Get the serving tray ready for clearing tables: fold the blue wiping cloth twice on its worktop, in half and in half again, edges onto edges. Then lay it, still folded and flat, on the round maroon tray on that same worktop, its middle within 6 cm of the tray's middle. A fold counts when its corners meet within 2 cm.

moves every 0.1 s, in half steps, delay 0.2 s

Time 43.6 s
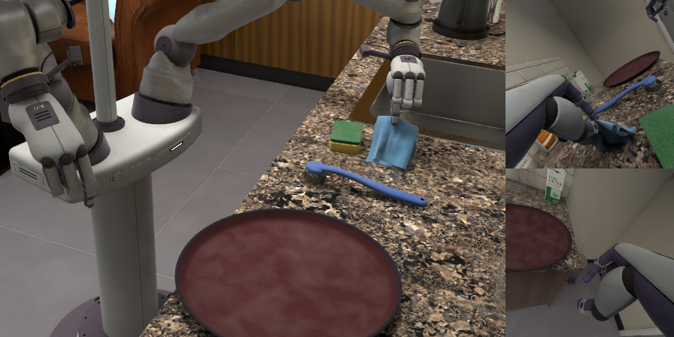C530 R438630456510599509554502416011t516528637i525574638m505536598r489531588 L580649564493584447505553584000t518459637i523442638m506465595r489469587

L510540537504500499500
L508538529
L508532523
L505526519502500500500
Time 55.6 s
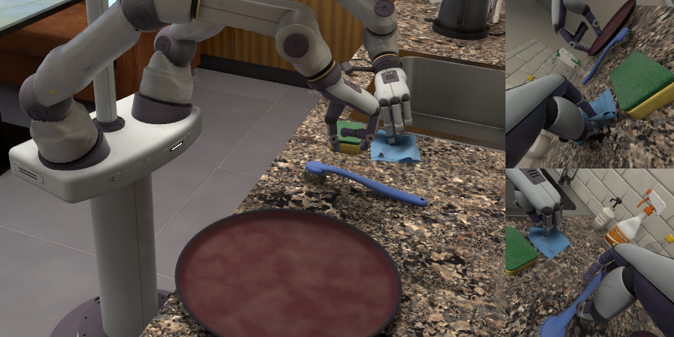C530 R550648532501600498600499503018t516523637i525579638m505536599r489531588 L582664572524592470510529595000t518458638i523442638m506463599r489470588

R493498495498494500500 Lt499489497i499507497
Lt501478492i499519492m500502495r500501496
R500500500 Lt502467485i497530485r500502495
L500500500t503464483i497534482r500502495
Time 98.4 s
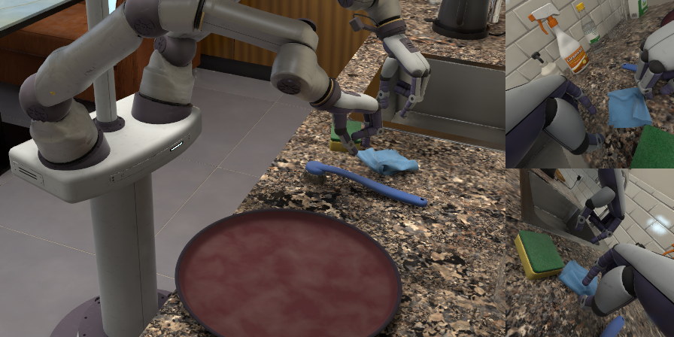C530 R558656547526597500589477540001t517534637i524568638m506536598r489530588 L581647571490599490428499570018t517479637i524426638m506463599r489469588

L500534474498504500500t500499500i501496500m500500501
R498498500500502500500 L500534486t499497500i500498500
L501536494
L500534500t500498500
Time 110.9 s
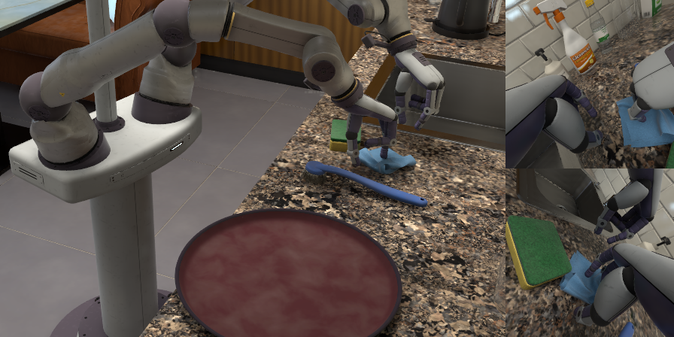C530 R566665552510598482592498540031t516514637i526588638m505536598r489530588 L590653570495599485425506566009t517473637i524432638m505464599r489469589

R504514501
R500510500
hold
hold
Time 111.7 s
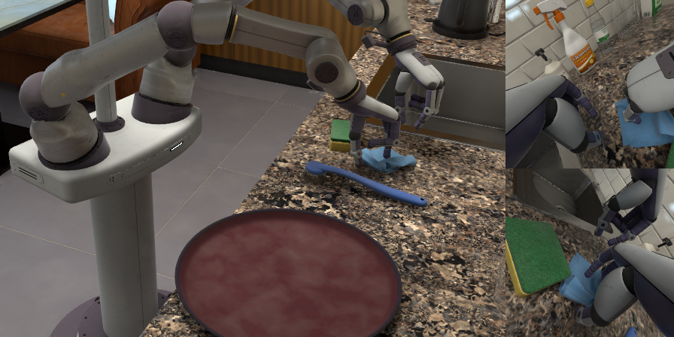C530 R568666553511598483592497540031t516514637i526586638m505536598r489530588 L590653570495599485425506566009t517473637i524432638m505464599r489469589

R507506505t501505500i500495500
R505506503i500495500
R505506503t501505500i500495500
R507506505t501505500i500495500
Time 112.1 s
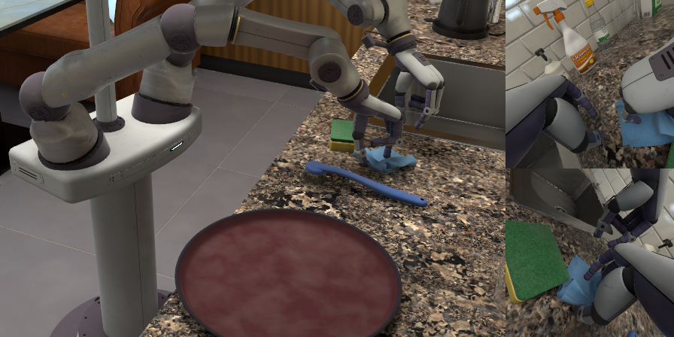C530 R570666554511598483592497540024t516517637i525579638m506536598r489530588 L590653570495599485425506566009t517473637i524432638m505464599r489469589

R507506505t501505500i500495500
R505506503t501506500i500495500
R505506503t501506500i500495500
R507506505t501506500i500495500
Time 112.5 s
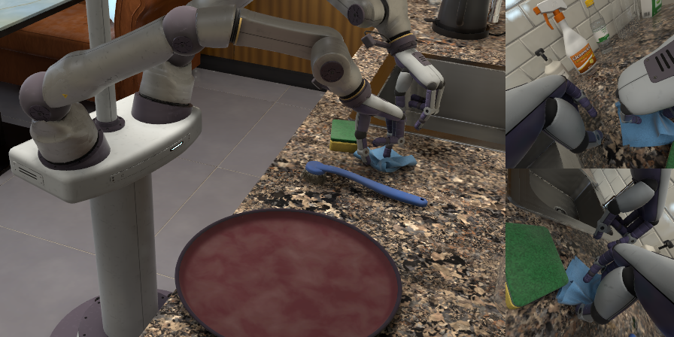C530 R571666555511598483592497540019t516520637i524574638m505536598r489530588 L590653570495599485425506566009t517473637i524432638m505464599r489469589

R507506505t501506500i500495500
R505506505t501507500i500495500
R505506503t501507500i500495500
R505508503t501507500i500495500
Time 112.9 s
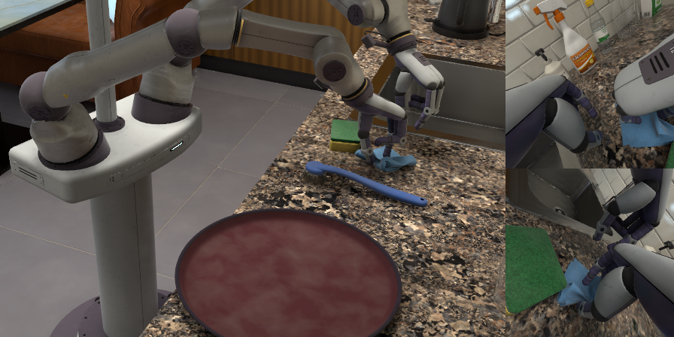C530 R572666556511598483592496540011t516525637i524568638m505536598r489530588 L590653570495599485425506566009t517473637i524432638m506464599r489469589

R505508503t501507500i500495500
Rt501508499i500494500
Rt501508499i500494500
Rt500507500i499494500
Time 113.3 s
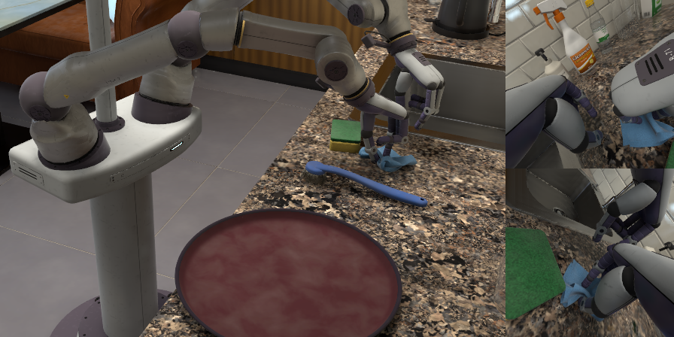C530 R573666556512598483592496540001t516531638i523562638m505536598r489530588 L590653570495599485425506566009t517473637i524432638m506464599r489469589

Rt500505500i499493499
R498508500t500506500i500497499
Rt500508499
Rt500508499
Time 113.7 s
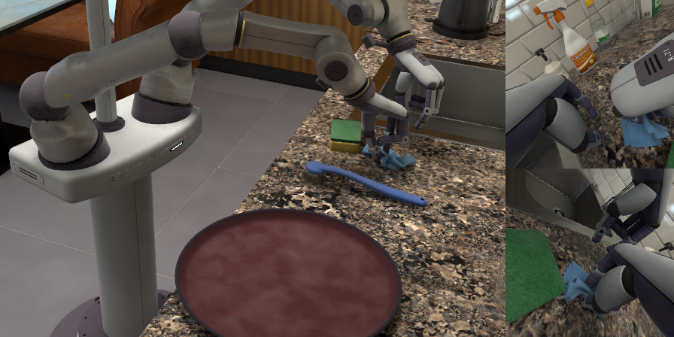C530 R573666556512598483592496540000t516536638i523558639m506537598r489530588 L590653570495599485425506566009t517473637i524432638m506464599r489469589

Rt500509499
R500502500t500510499m500499500
R500496502
R500488502t500511498
R502482502t500513496i499490496m500499499r500500499
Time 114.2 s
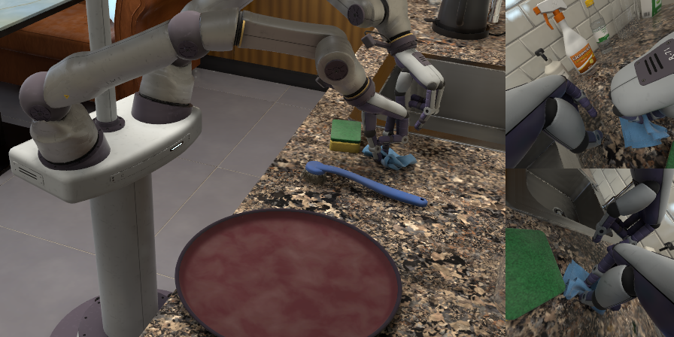C530 R573665556511598483592497540000t517539639i523558639m505538599r489530588 L590653570495599485425506566009t517473637i524432638m506464599r489469589

R502478500t501525491i498477490m500498495r500499496
R500480500t503536484i497465482r500498495
R500482500t504539481i497462478m500498495r500499495
R502484500t504539481m500498495r500499495
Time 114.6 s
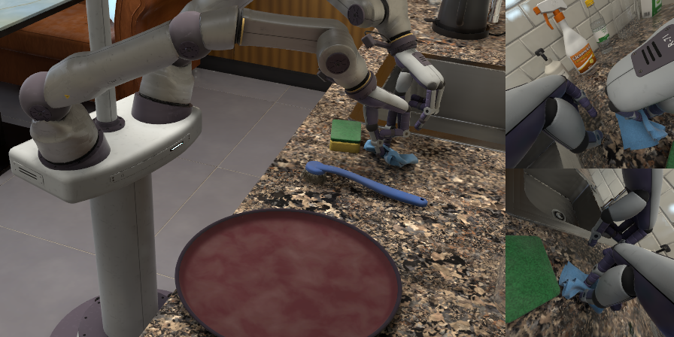C530 R573662557511598483592497540000t517541638i523558639m505538598r489530586 L590653570495599485425506566009t517473637i524432638m506464599r489469589

Rr500499495
R500498500m500498495r500499495
Rr500499495
Rm500498495r500499495
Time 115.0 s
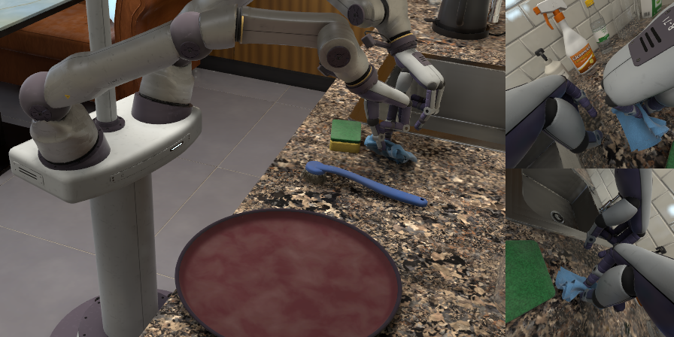C530 R574659557511598483592496540000t516542638i523557639m506538597r489528580 L590653570495599485425506566009t517473637i524432638m505464599r489469589

R500498500r500499495
R498488498500500498500r500500495
R495476497502500498500
R495466495503502495500m500498495r500501497
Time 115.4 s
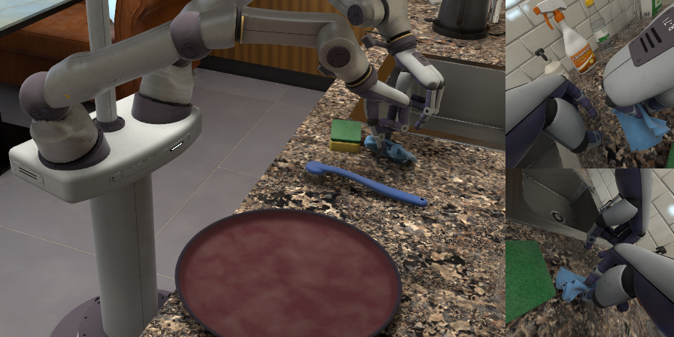C530 R574659557511598483592496540000t516542638i523557639m506538597r489527574 L590653570495599485425506566009t517473637i524432638m506464599r489469589

R493464493503502495500
R490464487503504495500
R487464482503504493500
R482466474503506493500
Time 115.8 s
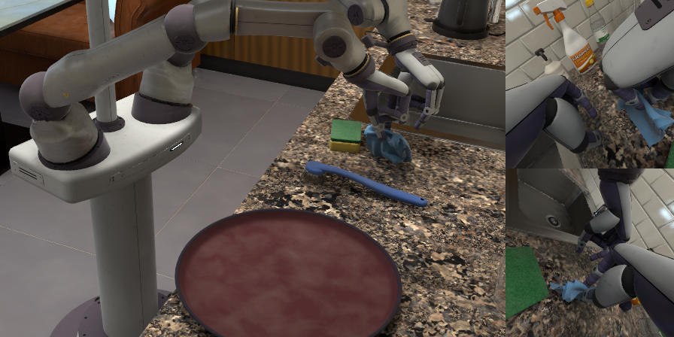C530 R572652555514598484592493539000t516542638i523557639m506538597r489528570 L590653570495599485425506566009t517473637i524432638m505464599r489469589

R477468469503508495500
R481474468503508495500
R487482478501506496500
R492490487
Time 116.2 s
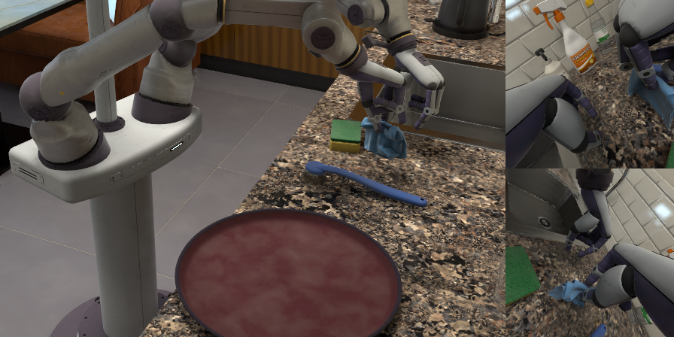C530 R568644550518597486593488534000t516542638i523557639m505538597r489528570 L590653570495599485425506566009t517473637i524432638m505464599r489469589

hold
hold
hold
hold
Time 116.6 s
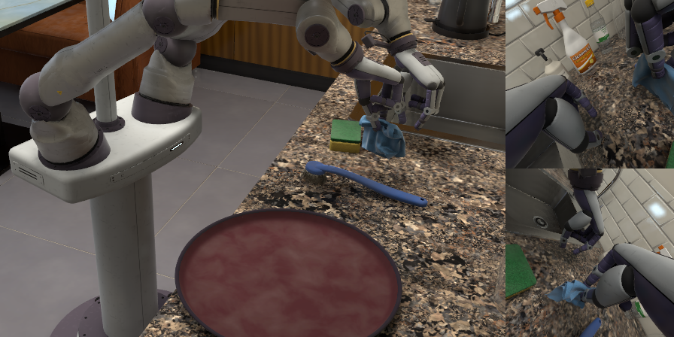C530 R567643547519597486594486532000t516542638i523557639m505538597r489528570 L590653570495599485425506566009t517473637i524432638m506464599r489469589

hold
hold
R494500489500502498500 L499496506
R488500472502504498500 L498492516500498500500
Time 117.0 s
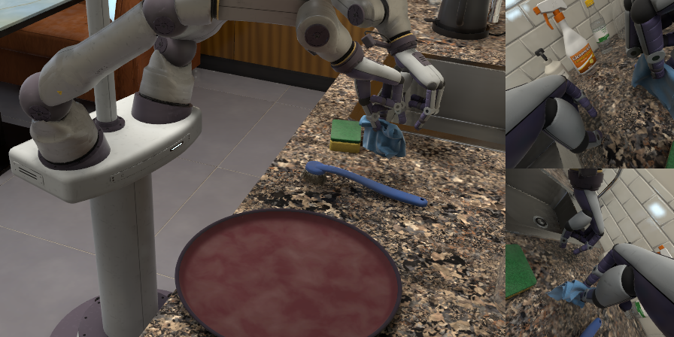C530 R567643547519597486594486532000t516542638i523557639m506538597r489528570 L590653570495599485425506566009t517473637i524432638m505464599r489469589

R476500447502506498500 L496484529
R469502426501508496500 L494480539500496500500
R462500411501508496500 L493474548500496500500
R462500409501510496500 L494474552500496500500
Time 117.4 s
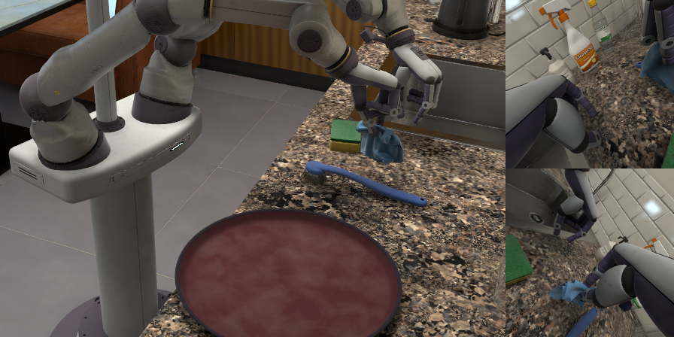C530 R564643539520597486595484528000t516542638i523557639m506538597r489528570 L590650575495599484424506565009t517473637i524432638m505464599r489469589

R460502407501510496500 L492472552500496500500
R457500405501510496500m500498495 L492472552500496502500
R460500407501510496500 L493474550502496502500
R460502407501510496500 L491474550502496500500
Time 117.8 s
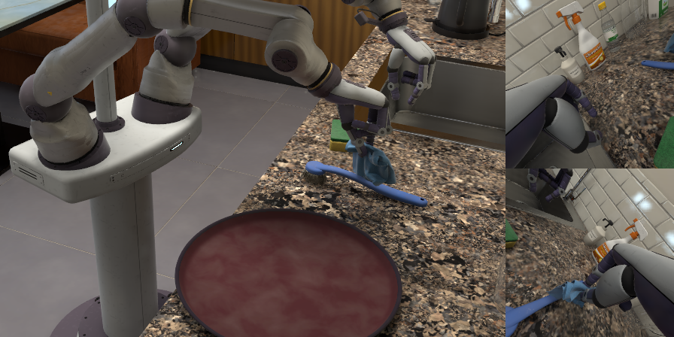C530 R555643518523596486596481521000t516542638i523557639m506538597r489528570 L588644586496599484422507562009t517473637i524432638m505464599r489469589

R459504405501510496500 L493476546500496500500
R461504405501510496500 L494478541500496500500
R465506412501510496500 L497484531
R467510416501512494500 L497488523
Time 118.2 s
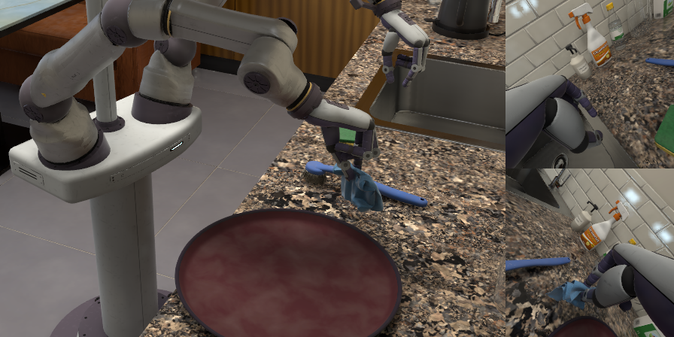C530 R547643498525596485596477514000t515542638i523557639m506538596r489528570 L587639596496599484420507560009t517473637i524432638m505464599r489469589

R469512416501512494500 L498494512
R469514416501512494500 L499498506
R470516420499512494500 L500500502
R471518426499512496500
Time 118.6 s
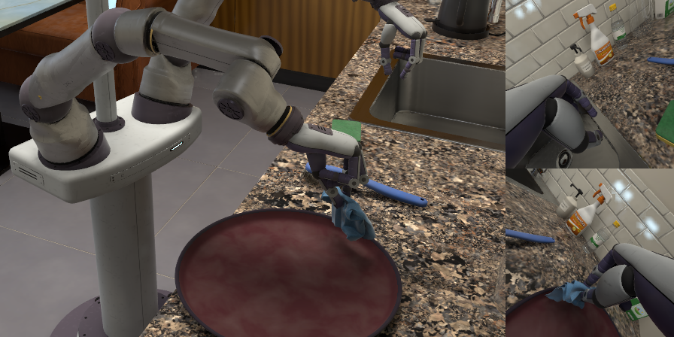C530 R540645479528595484596473505000t515542638i523557639m505538596r489528570 L586637601496599484420507560009t517473637i524432638m506464599r489469589

R471520442500508498500
R470524462500506502500
R471526480499504506500
R470528490499500508500
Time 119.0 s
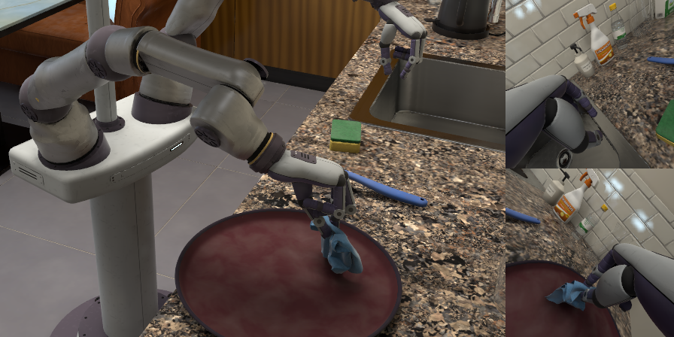C530 R533650465529594482596471498000t515542638i523557639m506538596r489528570 L586637601496599484420506560009t517473637i524432638m506464599r489469589

R469528497499500508500
R467528497500500510500
R471524498498500512500
R475524498498500514500
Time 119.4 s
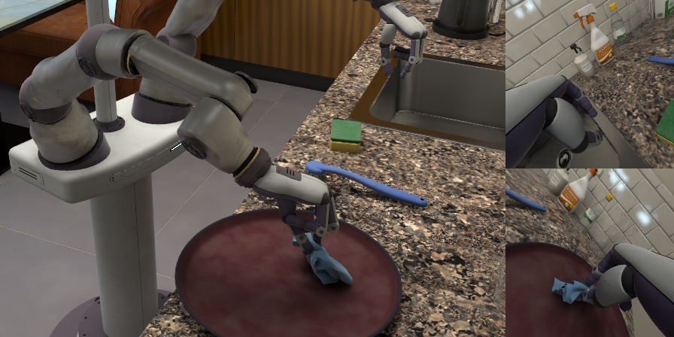C530 R526656462523596481597476497000t515542638i523557639m506538596r489528570 L586637601496599484420506560009t517473637i524432638m506464599r489469589

R477520497499500518500
R479518497499500518500
R484514498498500516500
R488510500498500512500m500498495
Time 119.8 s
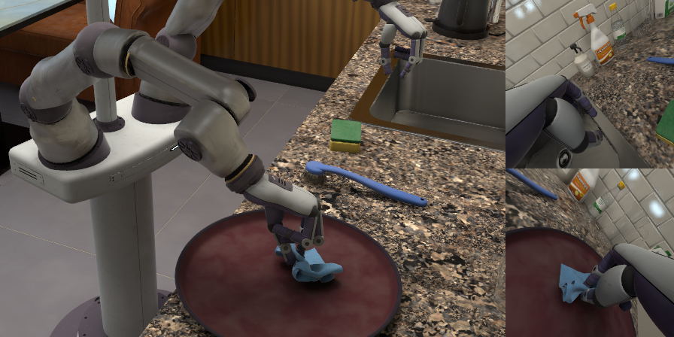C530 R520661462512597480599488498000t515542638i523557639m505538596r489528570 L586637601496599484420506560009t517473637i524432638m506464599r489469589

R494506501
hold
hold
hold
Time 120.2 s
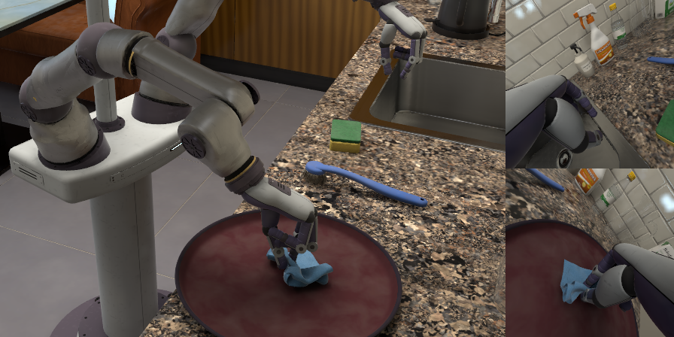C530 R518663462505598479600494498000t515542638i523557639m505538596r489528570 L586637601496599484420506560009t517473637i524432638m505464599r489469589

R500504500500500502500
R498510500501500504500
R496514501501500506500
R496512499
R498508498498500502500
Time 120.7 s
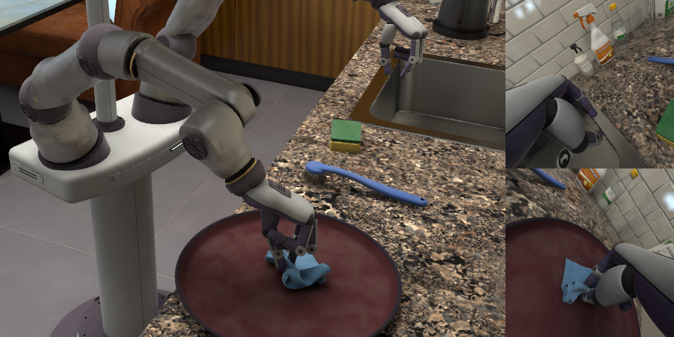C530 R517664462503598480600496498000t515542638i523557639m506538596r489528570 L586637601496599484420506560009t517473637i524432638m506464599r489469589

hold
R498508498500500502500 L500500500
hold
hold
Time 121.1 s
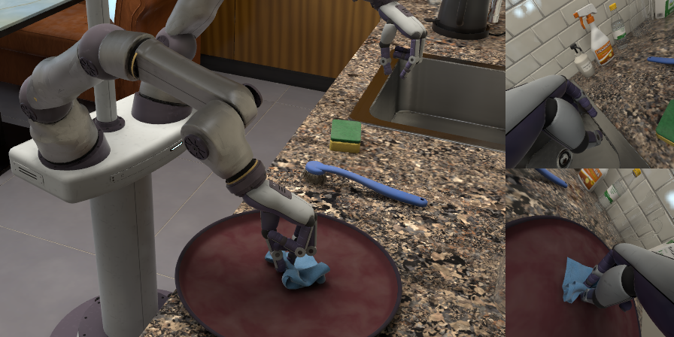C530 R517664462502598479600498498000t515542638i523557639m505538596r489528570 L586637601496599484420506560009t517473637i524432638m505464599r489469589

R492506499t506537482i497464479m500499496
R486504502t504524490i498478489m500498497r500500504
R486504500t502494499i501508500m500498500r500501510
R492504499t502479500i502525501m500498502r500503513
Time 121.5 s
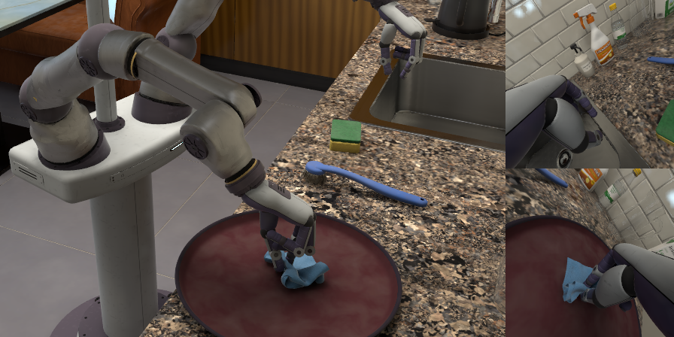C530 R516664462502598479600498498000t515543638i523557639m505538596r489528570 L586637601496599484420506560009t517473637i524432638m506464599r489469589

R494504499t501475500i503529499m500499502r500503512
R494504499t499474499i503530498r500502509
R494504499t499488499i502522497
R494502499t500497499i502514497
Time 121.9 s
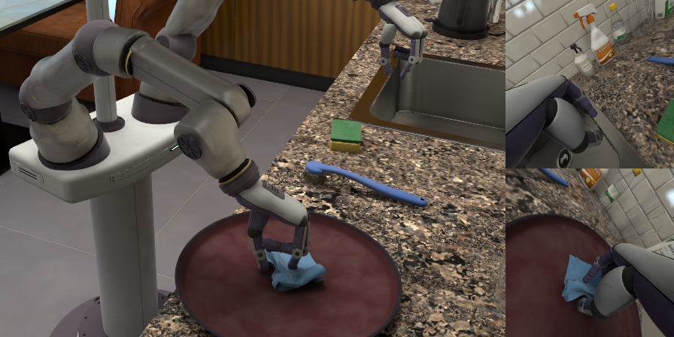C530 R514665462501598479600498498018t517523638i525578638m506536598r489531584 L586637601496599484420506560009t517473637i524432638m505464599r489469589

R494500499t500501500
R494500499i500497501
R494500499i499491503
R492500499i499491503
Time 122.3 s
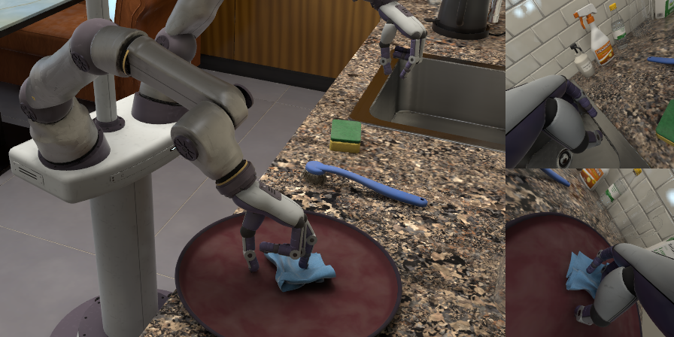C530 R513665462501598479600498498033t516516637i527596635m505536598r489531588 L586637601496599484420506560009t517473637i524432638m505464599r489469589

R492500499i499494501
R492502499i500496500
R494502499i500496500
R494502499
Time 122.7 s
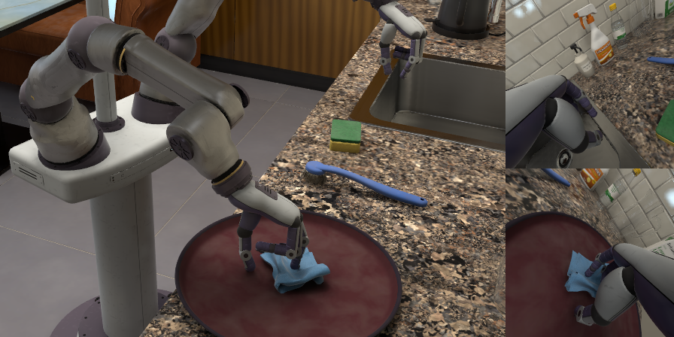C530 R511665461502598479600498498029t516516637i526588638m506536598r489531588 L586637601496599484420506560009t517473637i524432638m505464599r489469589

R494502499i500497500
R494502499
R496502499
R498502500
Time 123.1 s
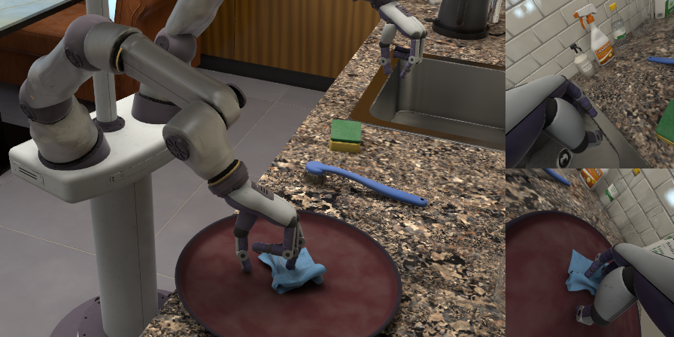C530 R510665461502598479600498498028t516516637i526586638m506536598r489531588 L586637601496599484420506560009t517473637i524432638m505464599r489469589

Ri500498500
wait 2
R500502500501500504500
R500502500499500508500
R504504501499500508500
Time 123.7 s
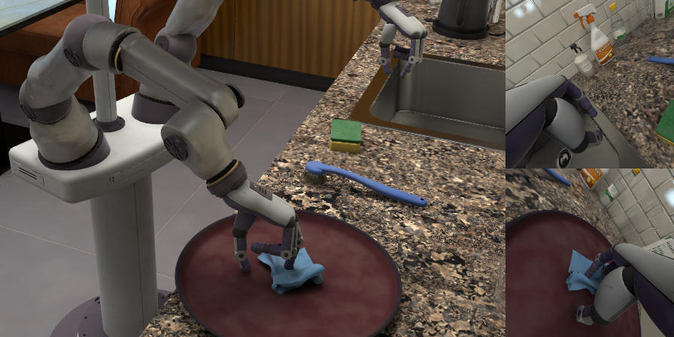C530 R510665461501598479600498498028t516516637i526586638m505536598r489531588 L586637601496599484420506560009t517473637i524432638m505464599r489469589

R507506503499500506500
R509506505
R513506508501500504500
R516506510
